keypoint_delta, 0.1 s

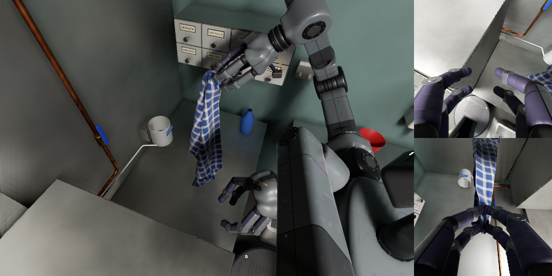R 49 378 546, -69 71 16, -22 0 -98, 0, tips 22 -5 177, 22 8 178, -22 9 176, -22 -10 177. L 73 574 213, -61 79 -4, -7 0 100, 46, tips 22 33 176, 22 -33 176, -22 -33 176, -22 33 176. Camera 1078, 1 77 64, 100 -1 0

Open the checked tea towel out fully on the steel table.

R500480500501500505499500496t500527484i500460475m500464479r500537478 L501480500499500503499500494t500500500i500500500m500500500r500501500
